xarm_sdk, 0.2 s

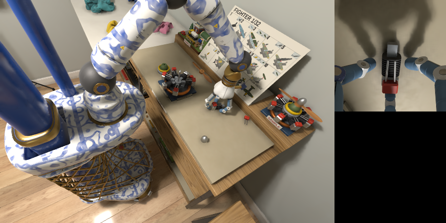R 522 -157 882, 0 0 -100, -71 -71 0, 52, tips 0 -33 147, 29 17 147, -29 17 147. Base. Camera 36 -443 1451, 36 49 -80, 88 -47 10
arm.set_servo_cartesian([522.3, -156.9, 882.3, 179.9, -0.1, -44.9])
arm.set_gripper_position(308)
arm.move_thumb(0.0, -33.5, 146.6)
arm.move_index(29.4, 16.9, 146.6)
arm.move_middle(-29.4, 16.9, 146.7)
base.move(0.0, 0.0, 0.0)

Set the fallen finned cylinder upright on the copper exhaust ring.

arm.set_servo_cartesian([519.1, -156.0, 882.9, 179.9, -0.1, -47.8])
arm.set_gripper_position(209)
arm.move_thumb(0.0, -27.7, 145.0)
arm.move_index(22.4, 12.6, 144.6)
arm.move_middle(-22.4, 12.7, 144.7)
base.move(-0.1, 0.0, 0.0)
